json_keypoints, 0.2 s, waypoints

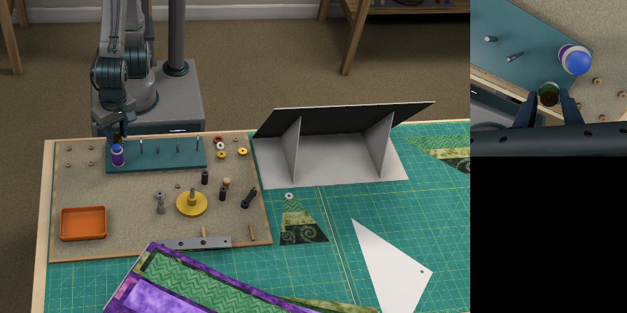R 338 -51 69, 0 1 -100, 54 -84 0, 32. Base. Camera 1443 -17 1223, -65 18 -74, 16 98 9
{"arm": {"points": [337.4, -52.1, 188.9, 323.5, -29.3, 69.0, 351.7, -73.3, 68.8]}, "base": [0.0, 0.0, 0.000]}

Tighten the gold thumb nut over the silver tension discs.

{"arm": {"points": [337.2, -51.1, 188.8, 314.6, -38.8, 68.8, 360.5, -63.6, 68.9]}}
